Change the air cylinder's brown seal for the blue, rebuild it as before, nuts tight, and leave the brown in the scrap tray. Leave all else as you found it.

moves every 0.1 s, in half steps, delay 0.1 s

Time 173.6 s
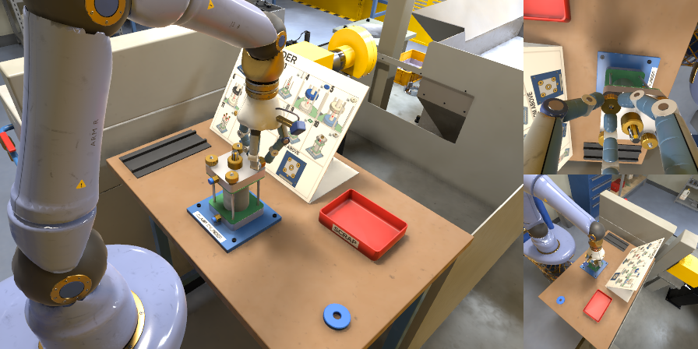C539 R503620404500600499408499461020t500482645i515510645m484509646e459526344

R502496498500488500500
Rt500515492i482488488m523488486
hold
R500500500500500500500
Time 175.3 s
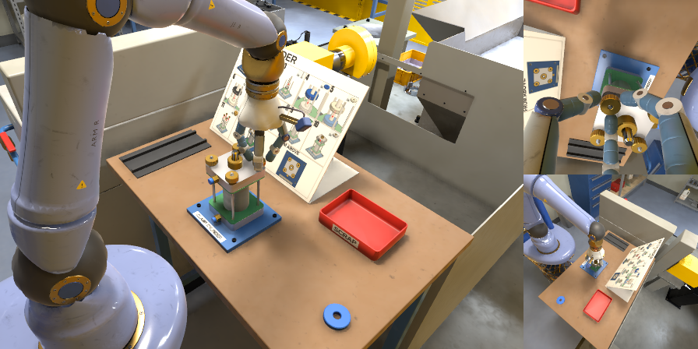C539 R503620404499600499411499455030t500477645i520512645m480512646e459526344

R500500500500510500500t500498501m498500500
R500498500500544498500t500498501i502501501m498500500
R500498500500576498500
R500500500502590500500
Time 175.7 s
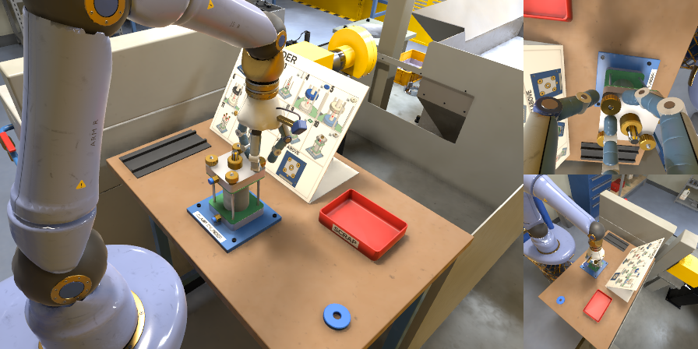C539 R503620404500600500401500485034t500475646i522513646m478512646e458526344

R500500500500594500500t500499500
R500500500500592500500
R500500500500582500500
R500500500500548500500
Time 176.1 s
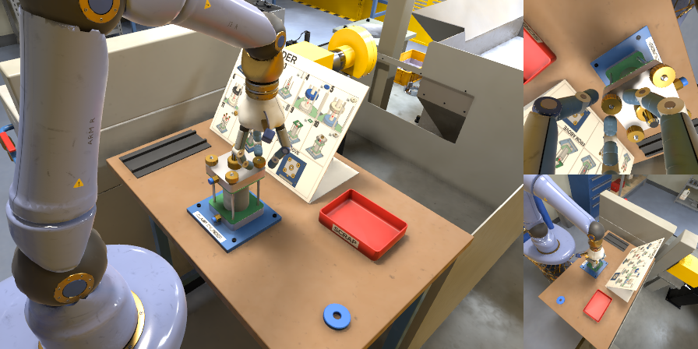C539 R503620404500600500414500550035t500474646i522513646m477512646e457526345

hold
hold
Rm500501500
Rt500505500i497498500m504499500
hold
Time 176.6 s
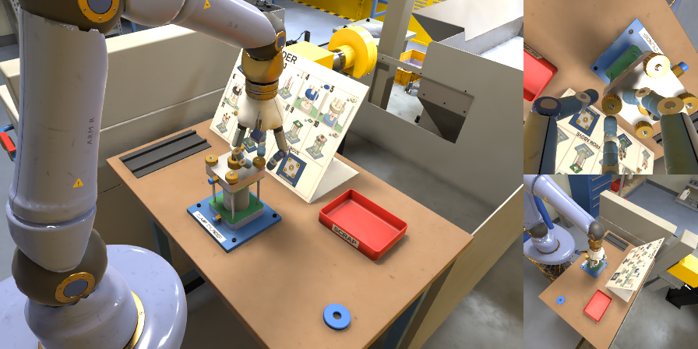C539 R503620404500600500417500556035t500474646i522513646m478513646e457526345

R500500500i497498500m503498500
Rt500503500i497498500m503498500
Rt500505498i495497498m505496498
Rt500517492i479488488m521488488
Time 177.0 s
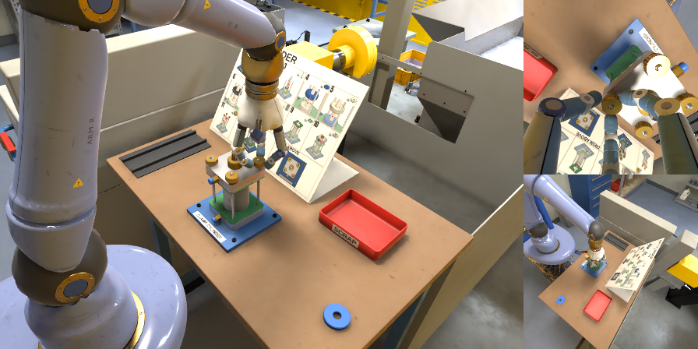C539 R503620404500600500417500556026t500480646i519511646m482511646e457526345

Rt500522488i473485482m526485482
Rt500516492i479488487m521488487
R500498500500476500500m519489488
R500496498500440500500m519489489
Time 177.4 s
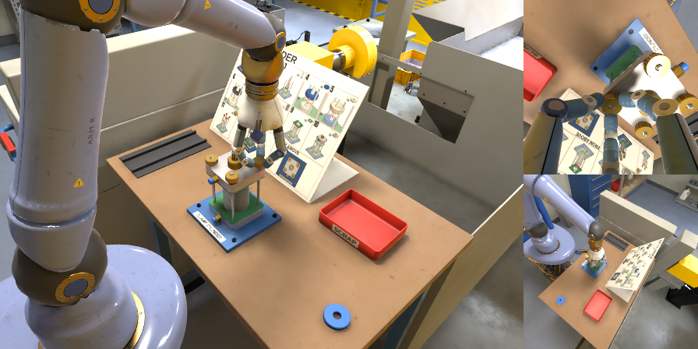C539 R503621404500600500416500554020t500483645i516510645m484509645e457526345

R500496498500416500500i480487488
R500496498500406500500t500517491i478485485m523489486
R500496498500406500500t500519489i476484483m526488483
R500496498500410500500t500521488i474483481m529487481
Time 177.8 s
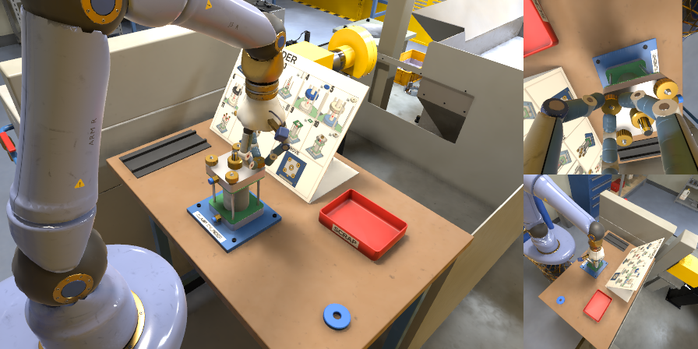C539 R503621404500600500400500493020t500483645i516510645m483508645e458526344

R500496498500434500500t500520489i475483482m528487482
R500498500500470500500
hold
hold
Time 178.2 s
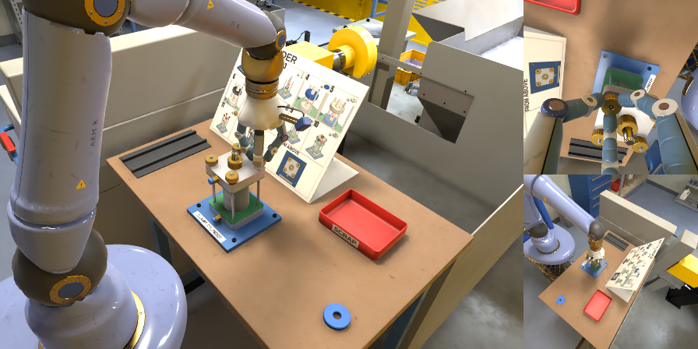C539 R503620404500600500411500455020t500483645i516509645m484508645e458526344

R500498498i475484483m526488483
R500492498
R500486498
R500480498
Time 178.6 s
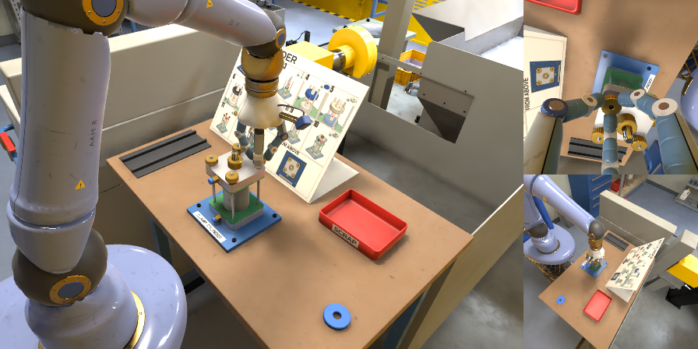C539 R503618404500600500410500456020t500483645i516509645m484508645e458526343

R500478500
R500476500
R502474502
R499470506500504500500
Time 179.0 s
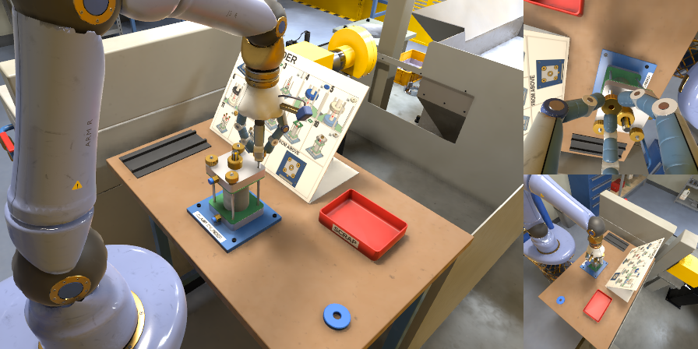C539 R503613404500600500410500456020t500483645i517509645m484509645e456526343

R495470513500508500500
R486480521500516500500
R483490528500524502500t500519490i475486483m526489484
R482496532500528502500
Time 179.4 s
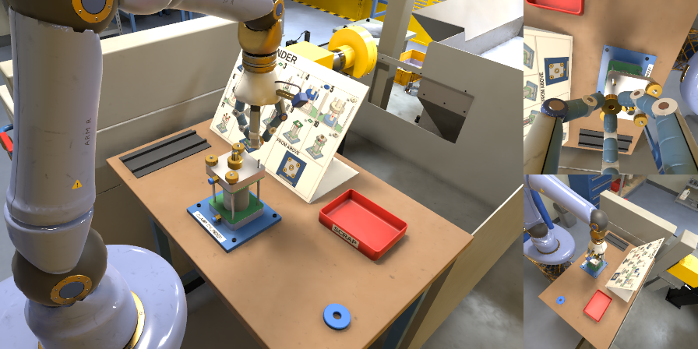C539 R501609408500600500406500467020t500483645i517509645m484509645e456526344

R484500535500528500500
R482502534500528500500
R482498536500530500500
R482498538500532500500
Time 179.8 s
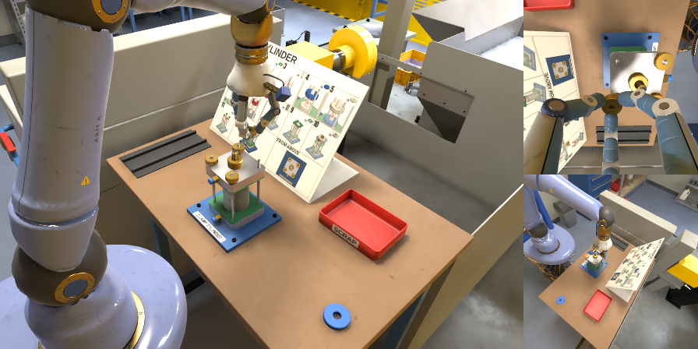C539 R497609416500600499401500489020t500483645i517509645m485509645e458527348

R480500538502534500500
R480500540502534500500
R480498540500534500500
R477500542500534500500
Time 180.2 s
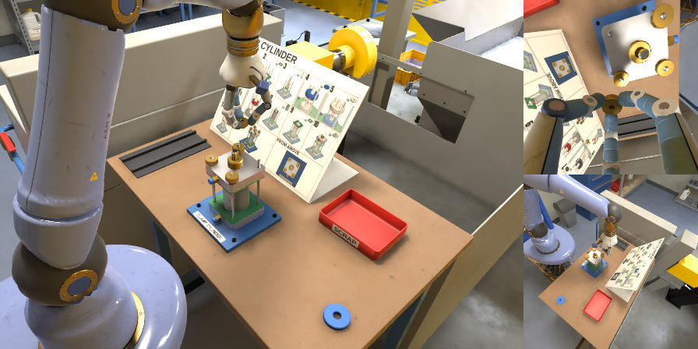C539 R493609425500600500401500515020t500483645i517509645m485509645e459529353

R475502542500534500500
R475502542502534500500
R475504544502536500500
R475510544500536500500t500517490i475487483m524488484
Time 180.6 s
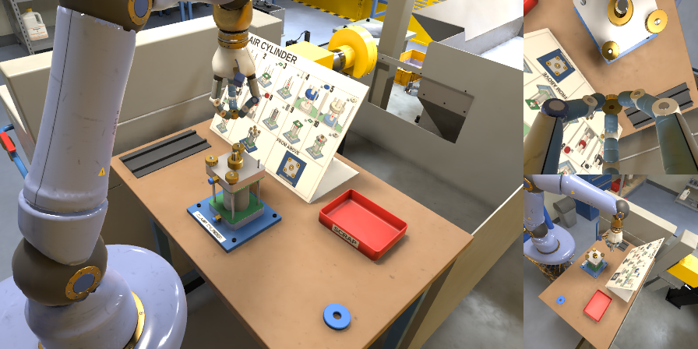C539 R487609435500600500409500541020t500484645i517509645m485510645e460532360

R478516540500536500500
R482526532502536500500
R487536525502536500500t500518490i473486482m526487483
R492542519500536500500t500520489i472485480m528486481
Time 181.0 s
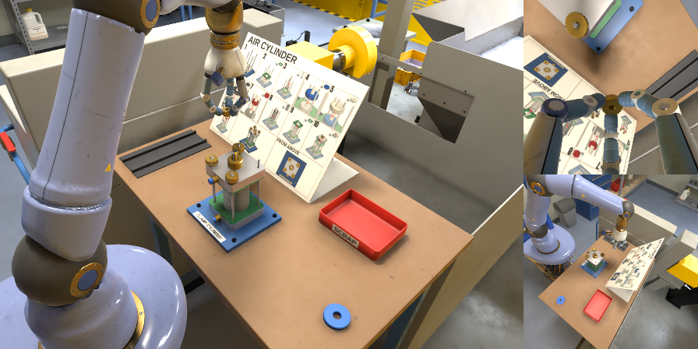C539 R483615442500600500424500564020t500484645i517509645m484509645e460535366

R495544513500534500500i471485480
R499546508502534500500
R500548504502534500500i472485480
R502546500500534500500t500519489m528487481
